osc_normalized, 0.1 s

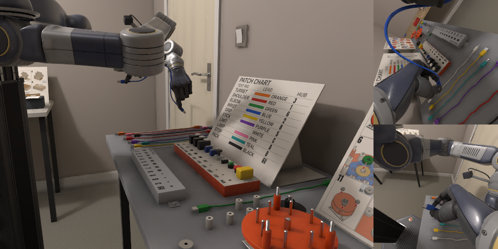R 267 148 249, -53 -6 -85, -11 99 0, 2, tips 15 34 125, 16 57 126, 7 45 63, -10 43 56, -22 42 51. L 449 213 146, 15 4 -99, -14 99 2, 3, tips 15 -33 124, 16 -57 126, 6 -45 62, -10 -42 56, -22 -42 51. Base. Camera 474 -865 316, 0 98 -22, 100 0 0

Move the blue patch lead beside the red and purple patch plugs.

[-0.025, 0.037, -0.121, -0.002, -0.022, 0.042, 1.00, 0.000, 0.000, 0.000, 0.000, 0.000, 0.000, 0.000, 0.000, 0.000, 0.000, 0.000, 0.000, 0.000, 0.000, 0.000, 0.041, 0.068, -0.039, 0.021, -0.111, 0.034, 1.00, 0.000, 0.000, 0.000, 0.000, 0.000, 0.000, 0.000, 0.000, 0.000, 0.000, 0.000, 0.000, 0.000, 0.000, 0.000, 0.000, 0.000, 0.000]
